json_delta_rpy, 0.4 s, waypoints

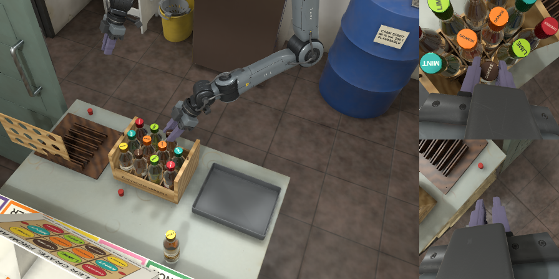R 407 -252 1125, 39 -8 -92, -21 -98 0, 15. L 444 160 1032, 55 -21 -81, -35 -94 1, 29. Base. Camera 968 822 2134, -45 -40 -80, -73 68 6

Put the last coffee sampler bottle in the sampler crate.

{"right": {"position": {"x": 0.2, "y": 0.1, "z": 0.0}}, "left": {"position": {"x": 0.4, "y": -0.1, "z": -2.4}, "rotation": {"roll": 0.0, "pitch": 0.1, "yaw": 0.0}, "grip": 0.41}, "base": {"forward": 0.1, "left": 0.1, "turn_left": 0.0}}
